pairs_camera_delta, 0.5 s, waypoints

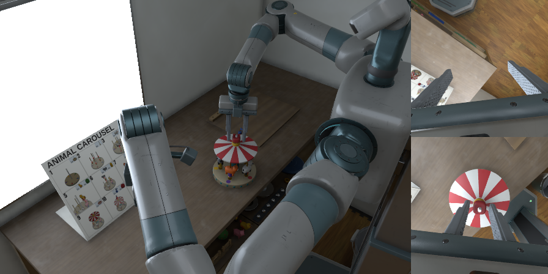R 113 0 1373, 1 77 64, 99 6 -9, 44. L -112 181 828, 1 77 64, 6 63 -77, 128. Base. Camera 1818, -1 -77 -63

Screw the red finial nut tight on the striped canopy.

R: position x=+1 y=+1 z=+0 rotation rx=-0.8 ry=-40.4 rz=-33.7 | L: position x=+0 y=+0 z=+0 | base forward=+0 left=+0 turn_left=+0.0
